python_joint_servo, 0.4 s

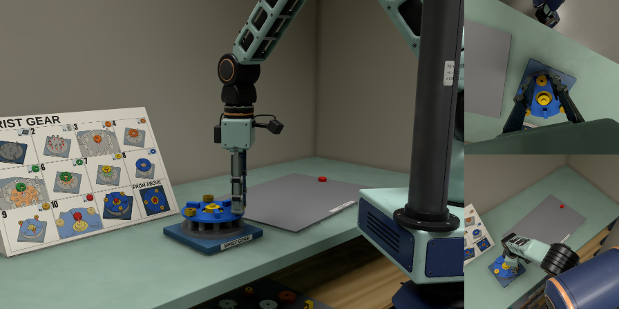R joints -82 30 -33 114 24 43 140, 284 356 89, 0 0 -100, -96 27 0, 37. Torso joints 381. Base. Camera -691 492 386, 97 -12 -19, -12 -99 0
arm.servo_j([-1.430, 0.518, -0.583, 1.993, 0.412, 0.752, 2.445])
arm.gripper.move(0.037)
torso.move(0.381)
base.move(0.000, 0.000, 0.000)

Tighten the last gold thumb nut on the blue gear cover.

arm.servo_j([-1.272, 0.475, -0.389, 1.994, 0.272, 0.721, 1.725])
